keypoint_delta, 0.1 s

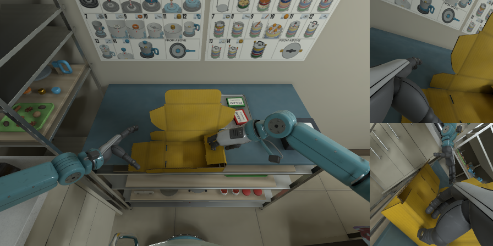R 130 549 318, -9 97 23, -99 -10 4, 32, tips 15 24 124, 21 70 125, 4 70 125. L -163 558 315, 86 50 6, 13 -12 -98, 96, tips 17 29 115, 27 -142 98, 4 -151 104. Base. Head 0 52. Camera 621, 0 79 62, 100 0 0

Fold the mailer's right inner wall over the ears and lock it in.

R505502503491502493491498493t500499500i500499500m500500500 L493492489498502513502498487t498472509i495556527m500557521 B500500500 E501500
